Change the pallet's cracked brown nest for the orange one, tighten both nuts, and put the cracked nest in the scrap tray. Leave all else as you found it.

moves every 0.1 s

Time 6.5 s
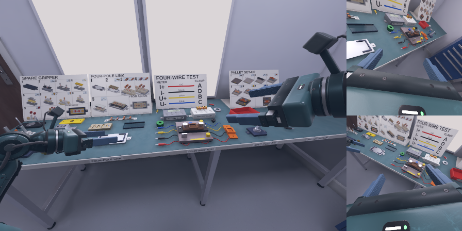C531 R542537323450548573570473566110e616567267 L440576338567541562574472438110e388599247

hold
B504499500
B513497498
B526495497
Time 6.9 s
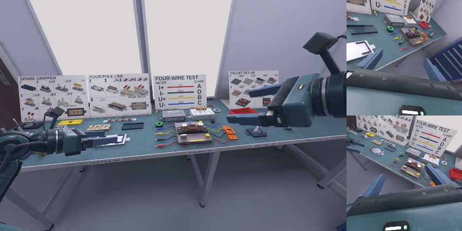C531 R542537323451548573570472566110e616567266 L440576338567541562574472438110e388599246

B539493496
B549491494
B555489493
B559488493
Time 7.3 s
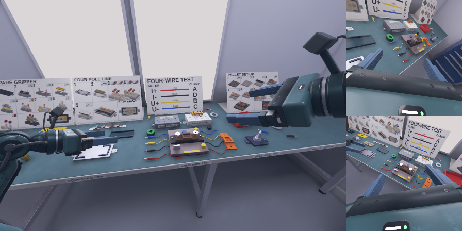C531 R542537323451548573570473566110e615567264 L440576338567541562574472438110e387599244

B560488493
B558488493
B553489494
B546491495
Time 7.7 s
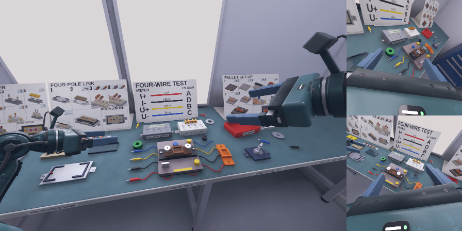C531 R542537323450548573570473566110e615567265 L440576338567541562574472438110e387599244

B535493496
B522495497
B510498499
hold
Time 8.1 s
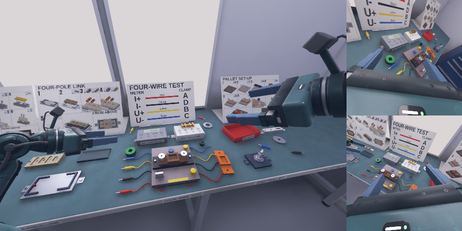C531 R542537323450548572570473566110e616567267 L440576338567541562574472438110e388599247

hold
hold
hold
hold
hold
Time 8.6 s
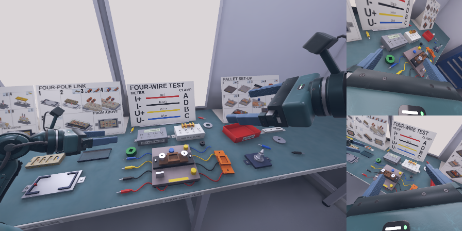C531 R542537323450548573570473566110e616567267 L440576338567541562574472438110e388599247

R495504499491501505460
R488508498480502511460
R481513498468505516460
R476518497458509518460
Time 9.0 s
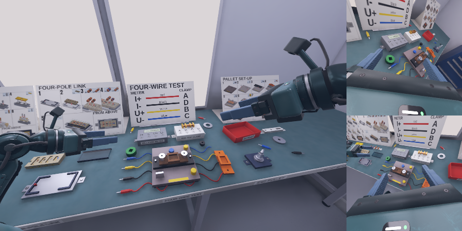C531 R536541322444562556576510564087e612566273 L440576338567541562574472438110e388599247

R473520497455512516460
R473521498457515512462
R473521499460518507500e479489521
R473522501462520503500e482487518
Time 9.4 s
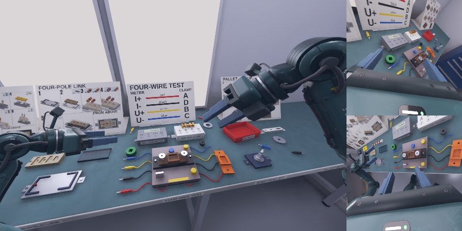C531 R524551321443579524582552522051e602562283 L440576338567541562574472438110e388599247

R474523503464522499500e482485517
R474525504467525496500e482482516
R474526506471528493500
R474527508474531491500
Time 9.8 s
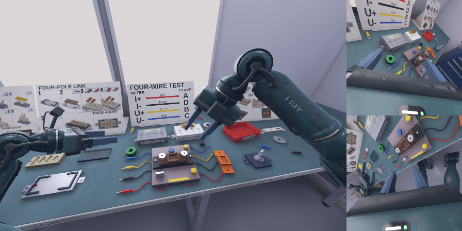C531 R513562324455589504583543464044e593556291 L440576338567541562574472438110e388599247

R473528509477533489500e470490516
R472530510480536487500e469484515
R473531512484539485500e465486514
R474532514488541484500e460489513
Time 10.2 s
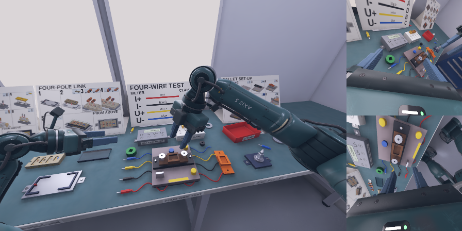C531 R501576329476597497553511416044e579551298 L440576338567541562574472438110e388599247

R473533516491544483500e457493510
R474532516494545483500e451497508
R479527513498538486500e459500504
R485519509501527490500e471500501
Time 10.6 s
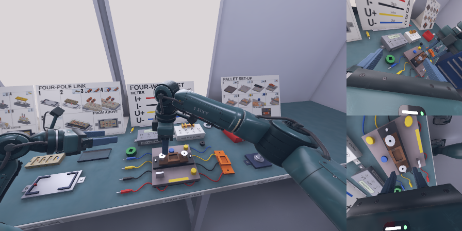C531 R491589335498600499497499400044e559548301 L440576338567541562574472438110e388599247

R493509505501514495500e485500500
Re496498500
R500500500
hold
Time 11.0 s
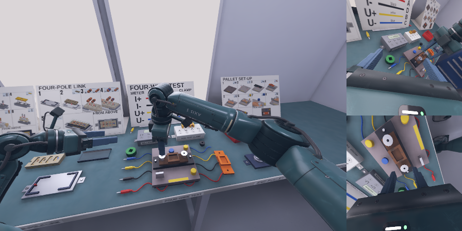C531 R490590336500600500489500401044e555548301 L440576338567541562574472438110e388599247

hold
hold
R499505500500500500497
R497511501
R496518501500500499500
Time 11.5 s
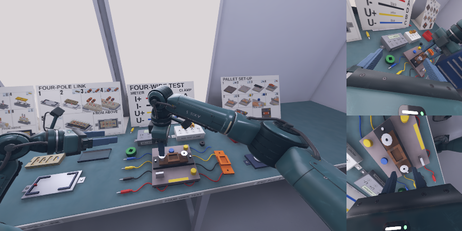C531 R489592336500600500489500401041e555549301 L440576338567541562574472438110e388599247

R496521502
R496521501500500499500
R498517500
R499512501
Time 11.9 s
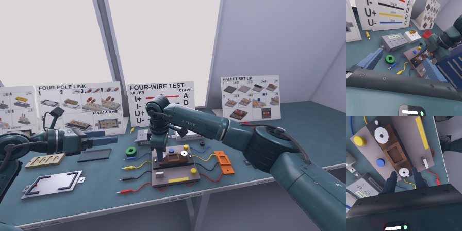C531 R488601336502600500489500401041e553553301 L440576338567541562574472438110e388599247

R500508501
hold
hold
hold
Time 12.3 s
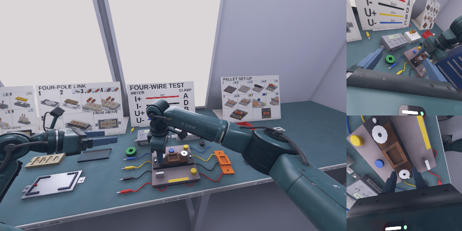C531 R488603336502600500489500401041e553554301 L440576338567541562574472438110e388599247

R500500500500500500460
hold
hold
hold
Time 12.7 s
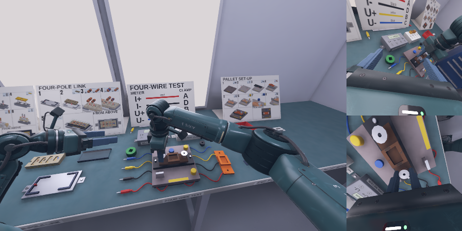C531 R488603336502600500489500401026e553554301 L440576338567541562574472438110e388599247

hold
hold
R500500500500487500500
R500499500500464500500
R500499500500448500500
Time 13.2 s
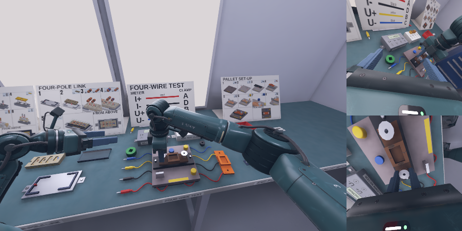C531 R488603336502600500514500401025e553554301 L440576338567541562574472438110e388599247

R500499500500443501500
R500499501499442501500
R500499501499443500500
R500499501500443500500
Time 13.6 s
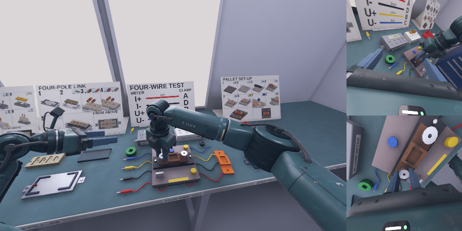C531 R488603336502600500584498446025e553552301 L440576338567541562574472438110e388599247

R500498501500442500500
R500498501500443500500
R500498501500443501500
R500498501499442501500
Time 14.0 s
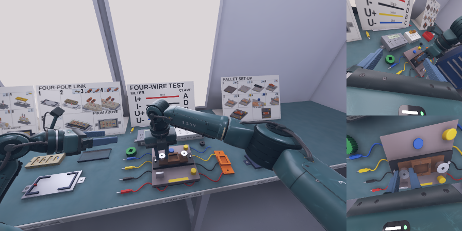C531 R488603336502600500595498530025e554550301 L440576338567541562574472438110e388599247

R499498501499442500500
R499498501500443501500
R499498501500443501500
R499498501500443501500
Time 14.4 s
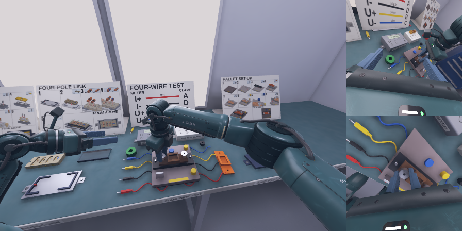C531 R488603336503600500538499593025e553549301 L440576338567541562574472438110e388599247

R499498500499443501500
R499497500499443501500
R499497500499442501500
R499497500499442501500
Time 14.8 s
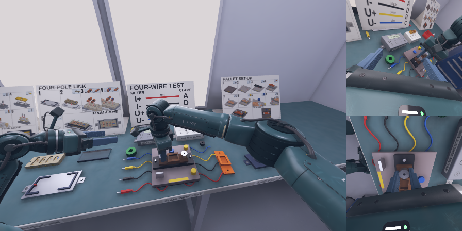C531 R488603336502600501453501588025e554548301 L440576338567541562574472438110e388599247

R499497500499443501500
R499497500499443500500
R499497500499443500500
R499497500499443500500
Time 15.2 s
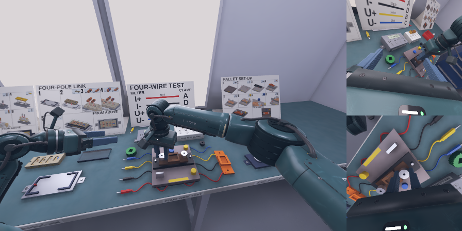C531 R488603336502600500402502521025e554547301 L440576338567541562574472438110e388599247

R499497500499443500500
R499497500500455500500
R499497500500478500500
hold
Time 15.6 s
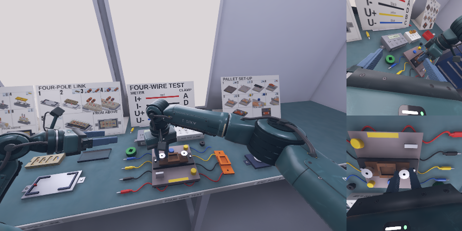C531 R488603336502600500408502460025e553547301 L440576338567541562574472438110e388599247

hold
R500497500500500500510
hold
R500498499
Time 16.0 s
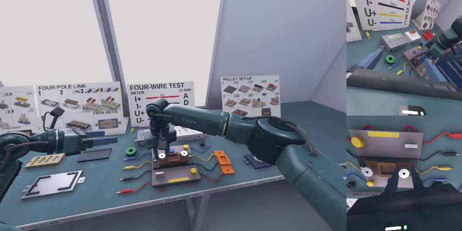C531 R488602336502600500409502459035e554546301 L440576338567541562574472438110e388599247

hold
R500501500500504500500
R500501500500525500500e499506500
R500501500500546500500
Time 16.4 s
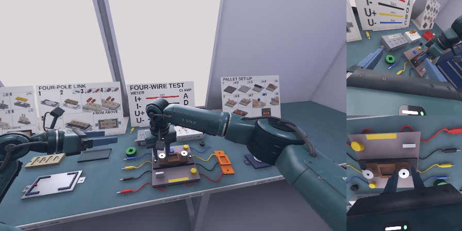C531 R488602336502600500403502475035e553548301 L440576338567541562574472438110e388599247

R501501500500555500500
R501500500500557500500
R500500500500557500500
R500500500500558500500
